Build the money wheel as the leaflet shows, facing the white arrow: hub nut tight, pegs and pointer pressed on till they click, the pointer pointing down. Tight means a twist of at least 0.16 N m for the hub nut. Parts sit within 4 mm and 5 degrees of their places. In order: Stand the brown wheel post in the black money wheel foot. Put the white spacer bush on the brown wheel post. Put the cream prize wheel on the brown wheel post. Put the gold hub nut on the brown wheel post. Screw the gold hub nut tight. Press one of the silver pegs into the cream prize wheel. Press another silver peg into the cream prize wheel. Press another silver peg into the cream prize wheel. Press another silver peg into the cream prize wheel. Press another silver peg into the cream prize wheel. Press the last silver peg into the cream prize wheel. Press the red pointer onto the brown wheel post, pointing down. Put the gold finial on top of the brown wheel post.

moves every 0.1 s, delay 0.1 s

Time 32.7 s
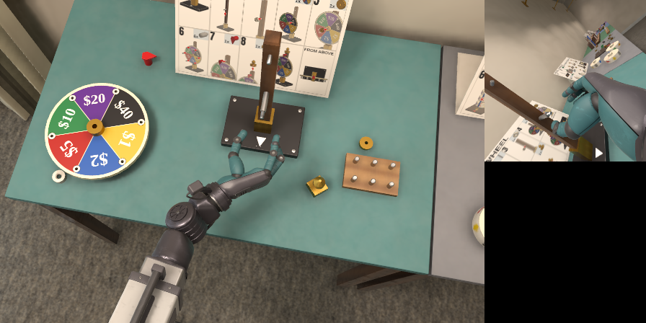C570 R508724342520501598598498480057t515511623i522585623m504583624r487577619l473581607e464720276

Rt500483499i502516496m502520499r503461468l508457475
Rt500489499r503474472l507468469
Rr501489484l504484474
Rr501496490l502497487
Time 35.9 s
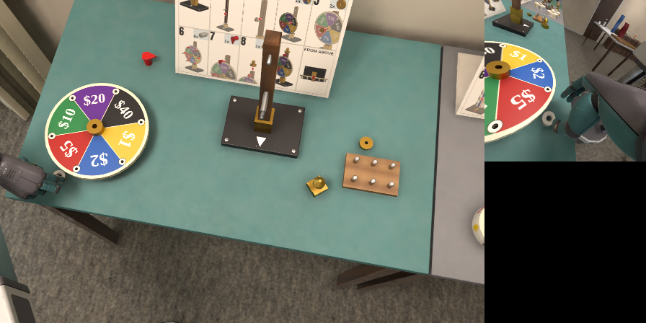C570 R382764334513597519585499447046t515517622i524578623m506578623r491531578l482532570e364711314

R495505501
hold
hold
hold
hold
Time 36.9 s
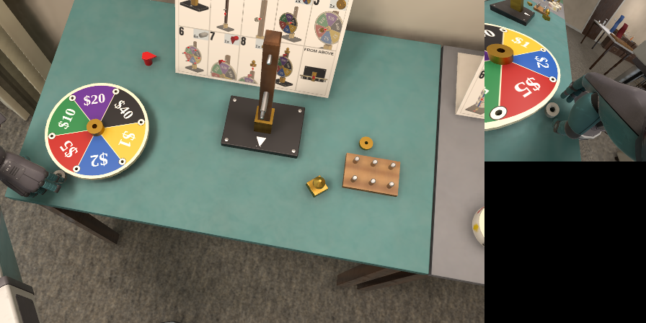C570 R381770336510598515584500446044t515517622i524576623m506577623r491531578l482532570e363716318

R506513505t500510500i500490500m500490500
R505511504t500510500i500491500m500489500
R503507502t500510500i500493499m500493500
Rt500499500i500497500m500500499
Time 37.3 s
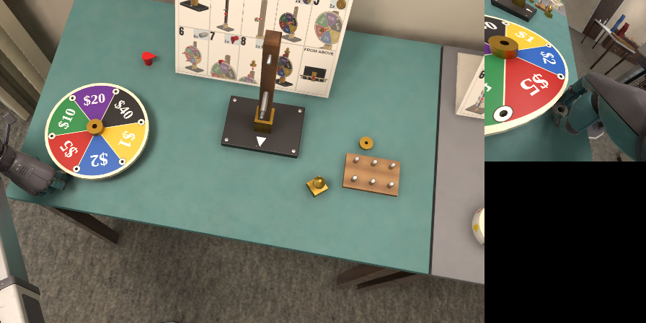C570 R383775338510598515584499446024t515526622i524566623m506566623r491531578l482532570e364721321

Rt501506498i499495499m500497498r500499498l500500499
Rt501507497r500499496l501500497
Rr500499496l501499497
Rr500499496l501499497
Rr500499496l501500498
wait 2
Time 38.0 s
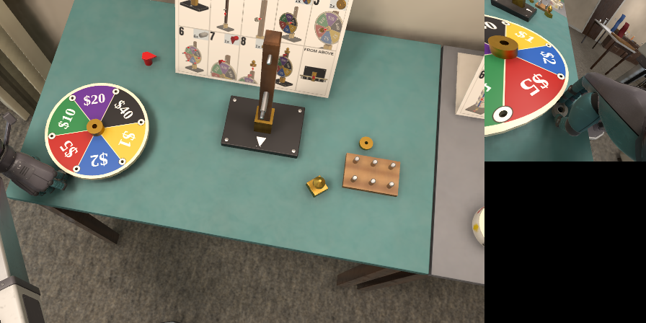C570 R383775338510598515584500446024t515526621i524565623m506566622r492530573l482532565e365721321

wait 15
R501500501
hold
hold
hold
R501500500
hold
Rt502507499i499495499r500500498l501500499
hold
Rt501505499i499497499m500498499
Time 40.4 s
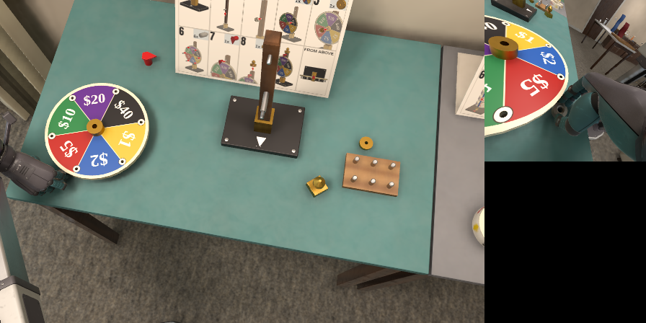C570 R383775338510598515584500446022t516527622i524564623m506565622r492530572l483531564e365721320

Rt500501500i500499500m500499500r500500501l500500501
R501501501t500499500i500501500m500501500
Ri500502500
Rt500499500i500502500m500502500
Rt500498500i500502500
Rt500496500i500504500m500504500
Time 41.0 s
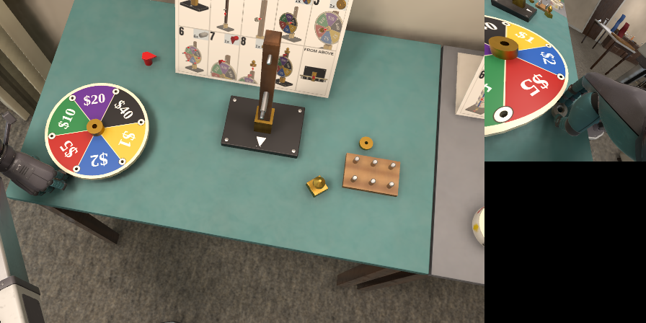C570 R383775338510598515584500446025t515526622i524565623m506566622r492530573l482531565e365721321

Rt500493500i500509500m500506500r500500502l500500502
Rt500495500r500501503l500500504
Rt500498500i500504500m500503500
Rt500501500m500502500r499501502l500501502
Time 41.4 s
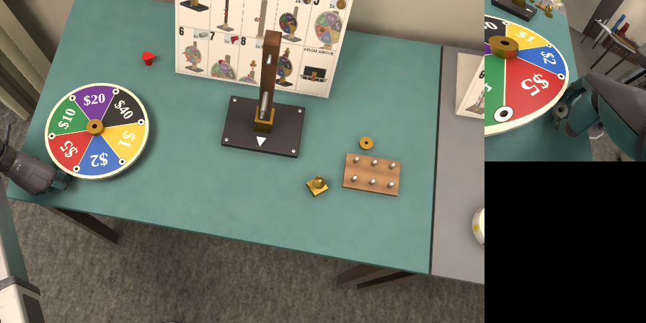C570 R383775338510598515584500446038t515520622i524573623m506572622r492530575l482531567e365721321

R501502501r499501502l500501502
R501504501t500503500i500498500m500499500l500501502
R502503501t500506500i500494500m500495500
R501501500t500508500i500491500m500491500
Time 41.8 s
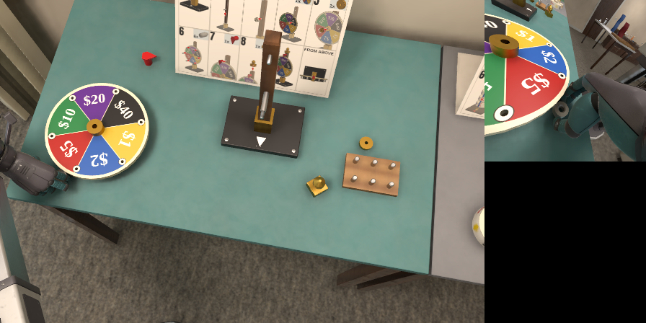C570 R383776338510598515584500446038t515521622i524574623m506574622r491531578l482532570e365722321

R501500500t500510501i500490500m500490501
Rt500504500i500497500
Rt501506498i499497499m500500499r500499498l501500500
Rt501514495i498494498m499497497r500499496l501499497
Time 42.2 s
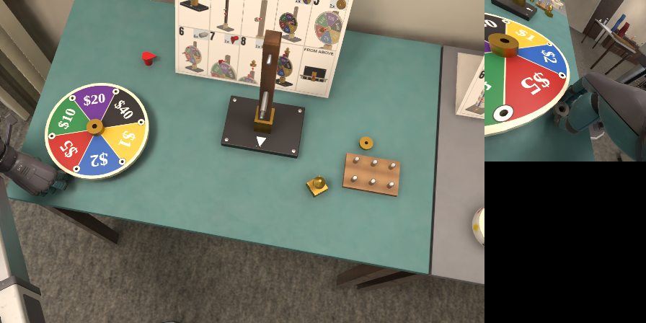C570 R383776338510598515584500446026t515525623i524567623m507566624r491532578l482532570e365722321

Rt501516494i499493498m499496496l502499496
Rt501514495i499492498m500494497r500499496l502499496
Rt501515495i499488498m500491497r500499496l502500496
Rm500491498r500499496l501499496
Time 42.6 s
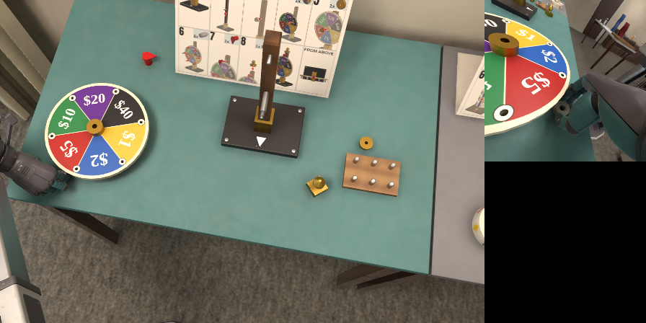C570 R383776338510598515584500446025t515528621i524568623m506568622r491531575l483531566e365722321

Rt502516495r500499496l501499496
Rt502517495r500499496l501500496
Rr500499496
Rt502518494r500499496l500500498
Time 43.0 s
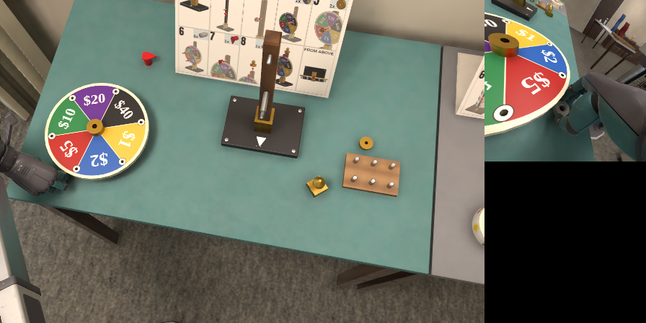C570 R383776338510598515584500446024t515527622i524566623m506567623r491529571l484530560e365722321

Rr500500496l500500498
Rr500500496
hold
Rr500500496l500501500
R501498500
R499490498
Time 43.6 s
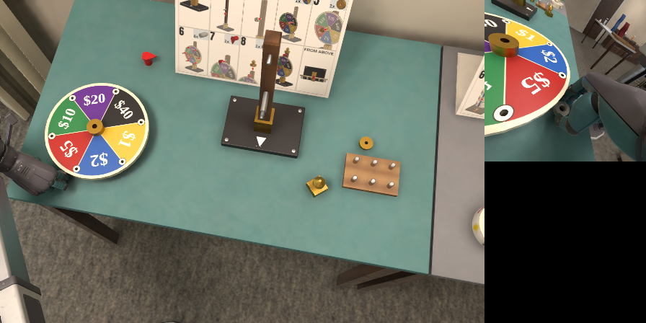C570 R383776338510598515584500446024t515527622i524566623m506566623r492529565l483531556e365722321

R497480496
R496468494501499500500
R499460492502499498500
R512463493507498495500
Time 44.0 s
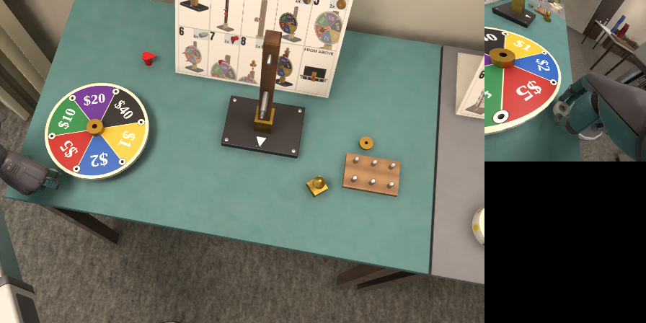C570 R382765336510598516585500447024t515527622i524566623m506566623r492529564l483531556e364715318

R526469496512497492500
R535474498514497491500
R539479500515496490500
R542483502515496489500
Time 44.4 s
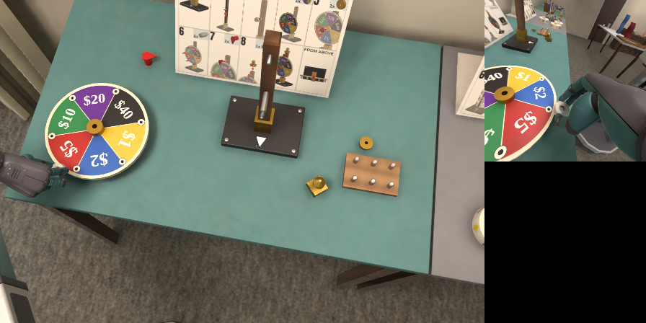C570 R393752335519592534587500451024t515527622i524566623m506566623r492529564l483531556e369705308

R543486504515496489500
R546491504515496490500
R548496503515496490500
R550497503515496489500
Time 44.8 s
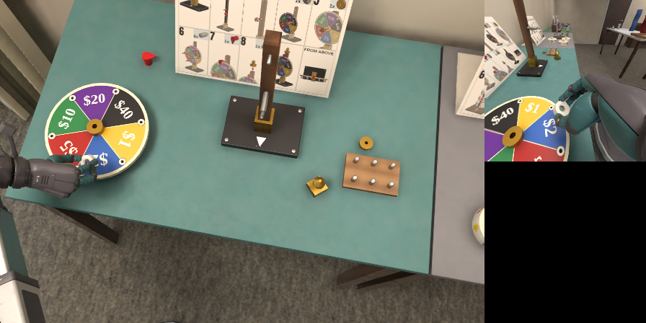C570 R413746337529578555590497456024t515527622i524566623m506566623r492529564l483531556e381706298

R551496504515496489500
R550495503515496490500
R548495501515496490500
R549493502515495490500
